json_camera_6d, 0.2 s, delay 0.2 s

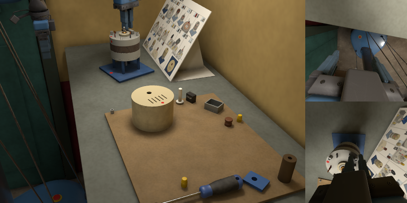R -103 -310 1258, 1 86 51, 65 -39 65, 16. L -401 -193 1168, 1 86 51, 28 49 -83, 94. Base. Camera 1406, -1 -86 -51
{"right": {"position": [-0.103, -0.310, 1.258], "rotation": [-0.756, -0.330, 0.565, 0.655, -0.390, 0.647], "gripper": 0.016}, "left": {"position": [-0.401, -0.193, 1.168], "rotation": [0.961, -0.147, 0.233, 0.275, 0.490, -0.827], "gripper": 0.094}, "base": [0.000, 0.000, 0.000]}

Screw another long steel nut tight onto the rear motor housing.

{"right": {"position": [-0.104, -0.310, 1.257], "rotation": [-0.756, -0.330, 0.565, 0.654, -0.390, 0.648], "gripper": 0.000}, "left": {"position": [-0.400, -0.193, 1.168], "rotation": [0.961, -0.147, 0.233, 0.275, 0.490, -0.827], "gripper": 0.094}, "base": [0.000, 0.000, 0.000]}
